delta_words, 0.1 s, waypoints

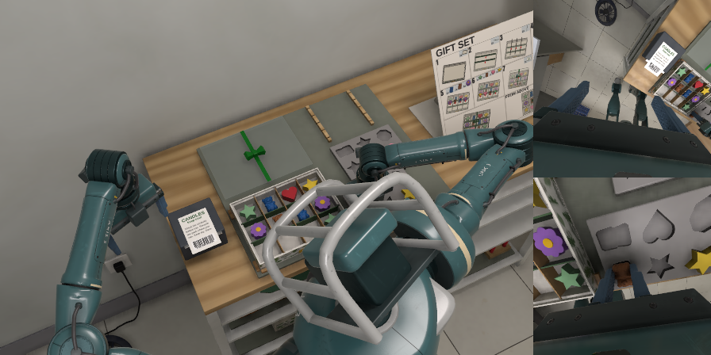R 173 1247 780, 0 100 0, 91 0 41, 28. L -323 958 569, 0 100 0, 72 0 70, 110. Base. Camera 2147, -6 81 58, 100 7 0

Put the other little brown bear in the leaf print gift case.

R up 29 tipaway 0 close 10 L right 0 B500500500
